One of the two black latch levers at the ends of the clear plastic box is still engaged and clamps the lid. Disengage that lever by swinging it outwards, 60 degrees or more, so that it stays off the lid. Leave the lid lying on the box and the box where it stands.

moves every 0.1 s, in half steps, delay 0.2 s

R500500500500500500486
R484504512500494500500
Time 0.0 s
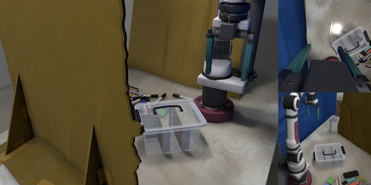C528 R551572405500600501416499554080

R458510532500486500472
R434516549500480502500
R417520561500474502479
R409530567502470502500
R405540569502470502486
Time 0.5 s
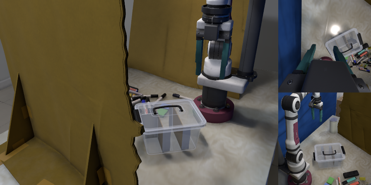C528 R538575414500600500409500542038

R407548569502470504500
R411554567502470504486
R419564561502470504500
R428574555502470504500
R438586549502470504500
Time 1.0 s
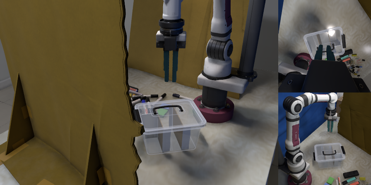C528 R514589432500600500401500514010

R448596544502470506500
R464590534502474506500
R478570520500480504500
R490542510500488502500
R496516504
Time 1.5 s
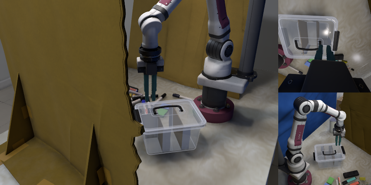C528 R502612442498600500401498490010

hold
hold
R498502498
R492518498
R486536496
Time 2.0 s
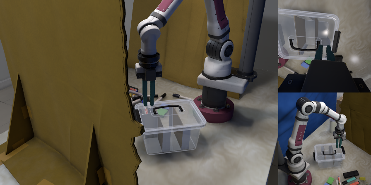C528 R501614443497600500401497488010

R490538498
R496532500
R500526500
R500522500500500502503
R496512498
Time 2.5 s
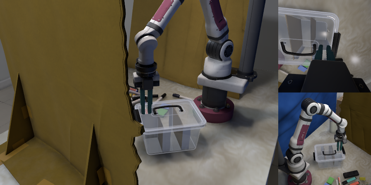C528 R499623442497600501401497488010

R492506498500500500512
R488508498
R486508498500500500514
R484508498
R486508498500500502510
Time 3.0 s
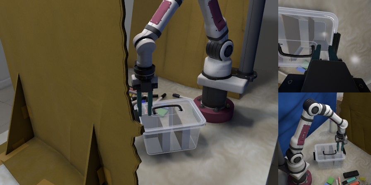C528 R497624442497600501401497488035

hold
R496508500500500500503
R494510500500500486500
R496512500504502472504
R494512498504500468500
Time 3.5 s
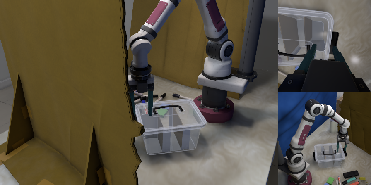C528 R495624441503600501401503488048

R496510498504500468500
R498508500502500476500
R498506500502500486500
R500504500502500494500
hold
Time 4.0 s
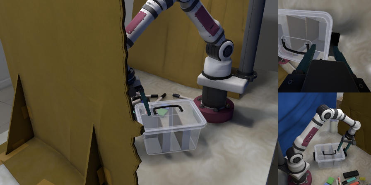C528 R494626441529596505405529488052

hold
R496476500498500504500
R492446500498500510528
R490418498498502518500
R490404498498500524500
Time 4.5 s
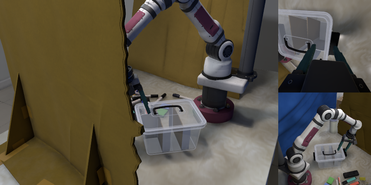C528 R494620441526596504404527488052

R494404498496500526500
R500416500496500526500
R500438500498500520500
R500460500500500514500
R500482500
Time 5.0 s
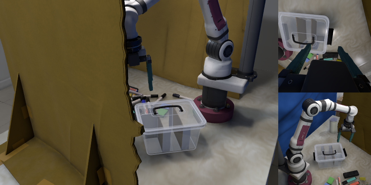C528 R492597441504600501401504488080

R500494500
R500500500
hold
hold
hold
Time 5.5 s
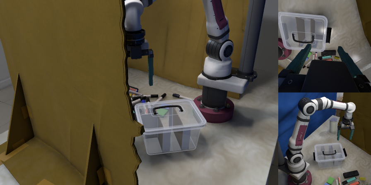C528 R492595441501600501401501488080

hold
hold
hold
hold
hold
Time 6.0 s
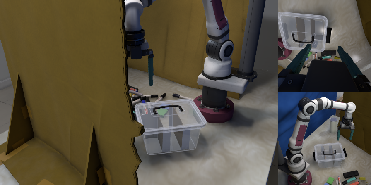C528 R492595441501600501401501488080

done
